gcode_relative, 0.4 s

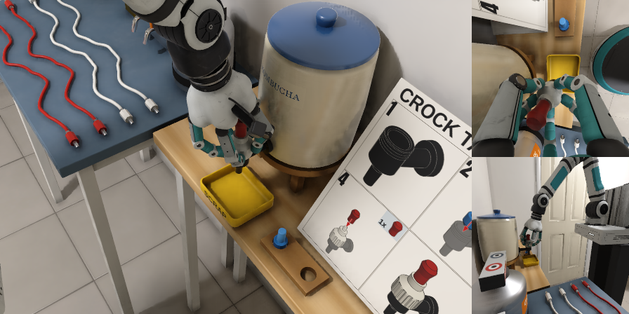R 526 72 130, 28 -3 -96, -70 67 -23, 35, tips 0 -28 147, 24 -10 147, 16 18 144, -15 19 144, -26 -10 147. Camera 297 -422 701, 28 61 -74, 92 -39 3

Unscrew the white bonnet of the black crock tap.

G91 G1 X0.0 Y-0.1 Z0.4 A-10.3 B5.2 C36.7 S20.0
M100 (thumb) -0.5 0.7 -1.1
M100 (index) -0.4 0.6 -1.2
M100 (middle) -0.9 1.3 0.3
M100 (ring) -0.4 1.0 0.7
